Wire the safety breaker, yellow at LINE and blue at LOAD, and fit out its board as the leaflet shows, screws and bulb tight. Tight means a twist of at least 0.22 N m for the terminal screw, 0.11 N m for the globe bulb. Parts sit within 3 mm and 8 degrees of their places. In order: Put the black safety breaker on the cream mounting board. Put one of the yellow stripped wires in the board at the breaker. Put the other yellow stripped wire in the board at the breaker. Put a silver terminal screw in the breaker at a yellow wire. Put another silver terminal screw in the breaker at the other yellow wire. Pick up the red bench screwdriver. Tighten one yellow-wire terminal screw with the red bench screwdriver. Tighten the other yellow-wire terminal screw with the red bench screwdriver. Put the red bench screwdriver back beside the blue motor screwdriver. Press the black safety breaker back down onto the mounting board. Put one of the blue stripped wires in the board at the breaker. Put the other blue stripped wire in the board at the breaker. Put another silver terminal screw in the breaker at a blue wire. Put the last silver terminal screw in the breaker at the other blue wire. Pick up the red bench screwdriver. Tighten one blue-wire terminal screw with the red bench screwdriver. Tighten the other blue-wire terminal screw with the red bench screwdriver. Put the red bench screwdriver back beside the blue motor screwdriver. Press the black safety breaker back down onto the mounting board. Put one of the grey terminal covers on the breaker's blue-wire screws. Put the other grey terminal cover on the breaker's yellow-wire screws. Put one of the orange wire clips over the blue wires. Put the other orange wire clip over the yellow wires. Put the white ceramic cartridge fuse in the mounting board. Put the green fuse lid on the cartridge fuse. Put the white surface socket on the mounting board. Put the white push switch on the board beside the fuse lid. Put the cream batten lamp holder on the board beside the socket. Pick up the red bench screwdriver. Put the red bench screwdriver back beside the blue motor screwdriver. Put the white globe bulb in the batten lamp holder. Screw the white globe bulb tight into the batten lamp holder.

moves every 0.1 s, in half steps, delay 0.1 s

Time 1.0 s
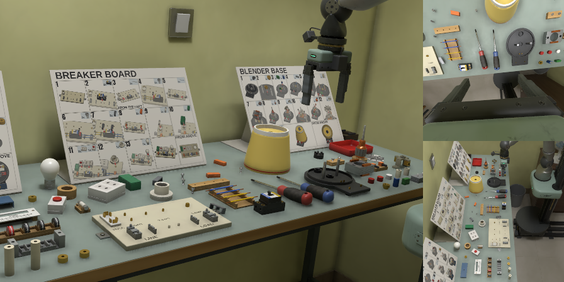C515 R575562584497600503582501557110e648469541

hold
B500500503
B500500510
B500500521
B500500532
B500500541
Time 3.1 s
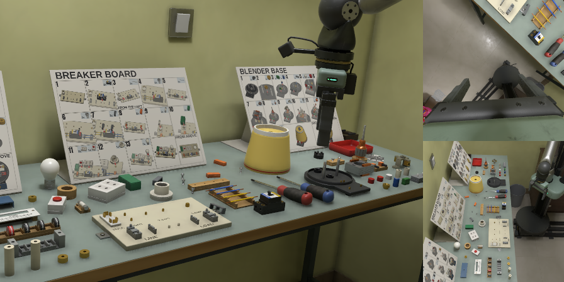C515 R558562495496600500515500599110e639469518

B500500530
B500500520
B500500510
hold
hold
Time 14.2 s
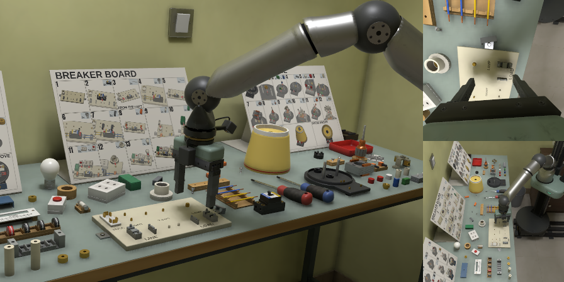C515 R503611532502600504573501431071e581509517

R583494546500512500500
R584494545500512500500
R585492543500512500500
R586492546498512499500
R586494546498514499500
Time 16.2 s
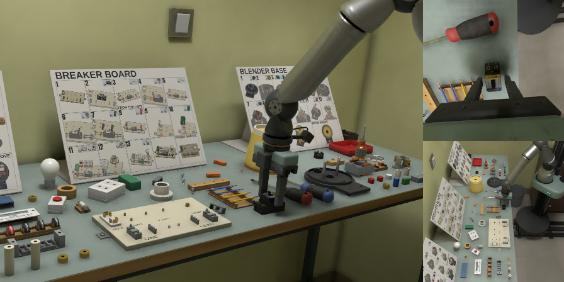C515 R546619556503600502555500417049e597491528

hold
hold
R500498500500500500460
R500498500500500500460
R500500500500500500460
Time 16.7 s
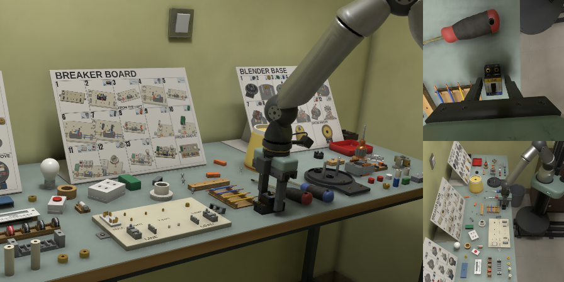C515 R547621556503600502555500417044e596492529

R500500500500500500490
R500500500500500500490
R500500500500500500490
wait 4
R498464499502494501500
R497432498502488501500
R492442494500478500500
R485474491500470500500
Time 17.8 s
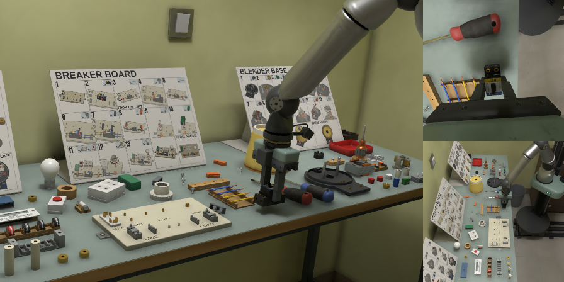C515 R546614556502600503559501419033e600488527

R481488488500466500500
R483490487500466500500
R481490488500466500500
R480490490500468500500
R480488490500468500500
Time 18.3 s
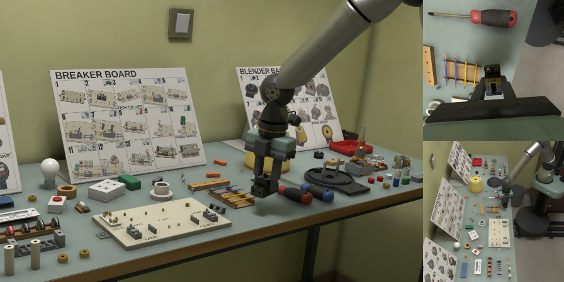C515 R541609553501600504581501441033e601487528

R480488487500466500500
R480488487500466500500
R481490488500466500500
R481494488500466500500
R480498487500464500500
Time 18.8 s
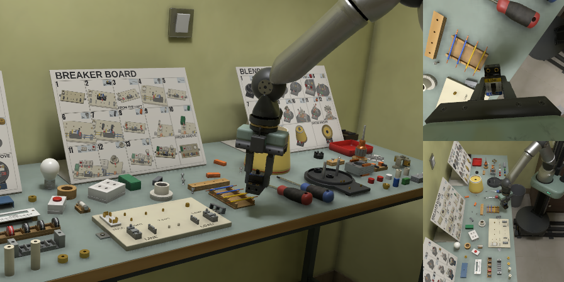C515 R536606549500600504595501470033e601488529

R478500486500464500500
R481500485500464500500
R481500485500464500500
R480502487500464500500
R478502486500464500500
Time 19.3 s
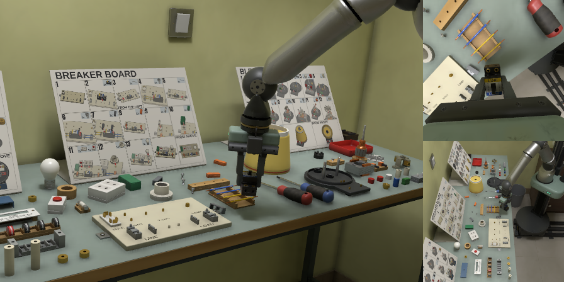C515 R530606546499600504600501504033e599490530

R480500487500464500500
R480500487500464500500
R481500485500464500500e490510513
R479500484500464500500
R480500487500464500500
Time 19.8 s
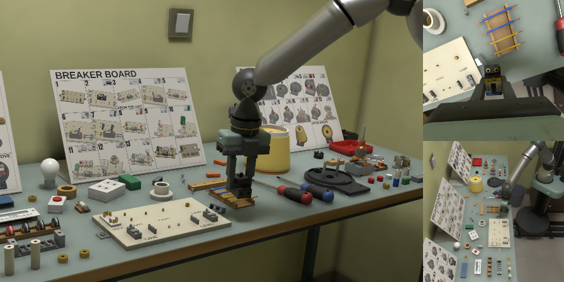C515 R524606541498600503592501538033e596493532

R481500485500464500500
R481500485500464500500
R479498484500464500500
R478500486500464500500
R479498484500464500500
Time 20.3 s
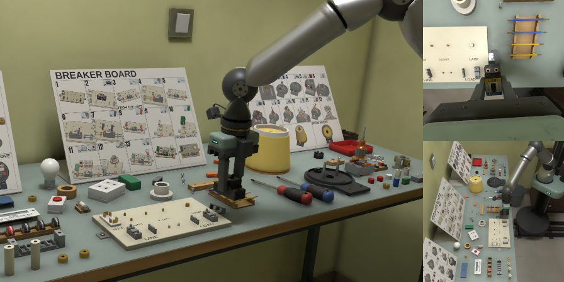C515 R518606537497600503574500568033e593496533

R481498485500466500500
R481498485500466500500
R481500485500464500500
R478502483500464500500
R476504482500466500500
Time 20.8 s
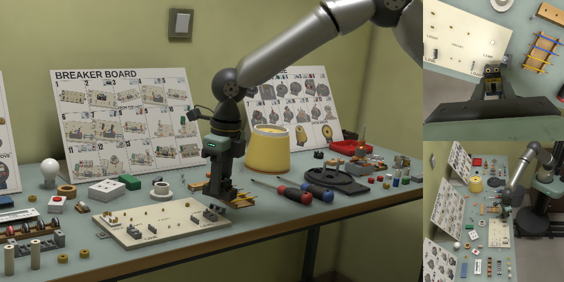C515 R513606533496600501546500589033e590499534

R476504482500468500500
R475502483500468500500
R475504480500466500500
R475504480500466500500
R476502482500468500500
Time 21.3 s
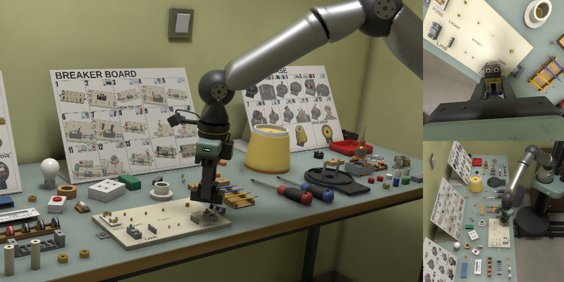C515 R506607527496600500516500599033e585505534

R478502483500468500500
R476504482500466500500
R475502480500466500500
R476504479500468500500
R476502479500468500500
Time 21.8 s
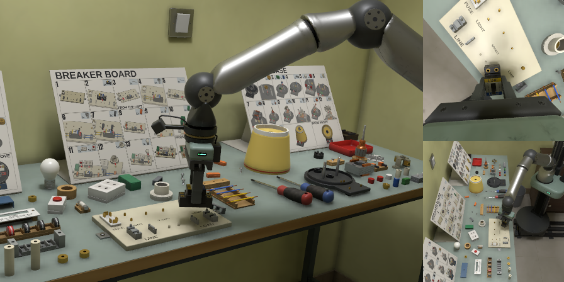C515 R500608522497600499483500599033e581511534

R476502479499466502500
R478504483500468500500
R480512487502470501500
R484524488500474500500
R486528489500476500500
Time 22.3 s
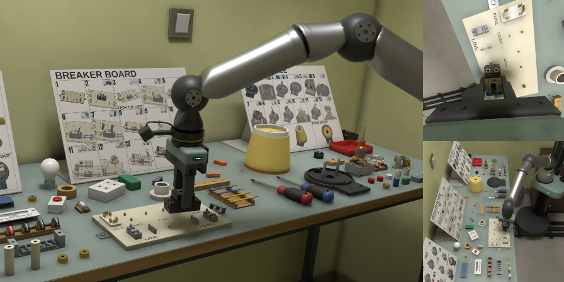C515 R494610517497600498454500589033e577518532

R489528489500476500500
R495516491
R497504498499496502500
hold
R500500500500500500500
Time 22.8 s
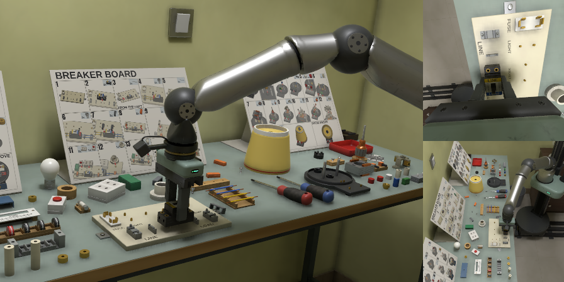C515 R491615515497600498441500581033e574524531

hold
R499504502
R496508502
R497510500501500498500
R500506500
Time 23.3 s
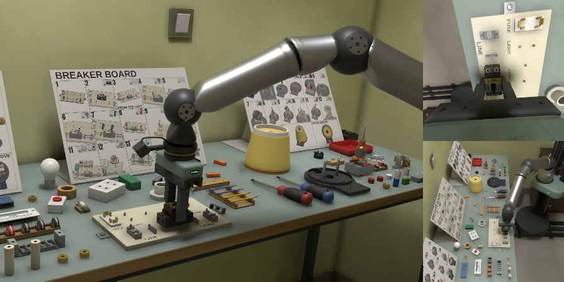C515 R491616515497600498441500581033e574525531

R499504502
R499504502
R499504502
R499504502
R499502502
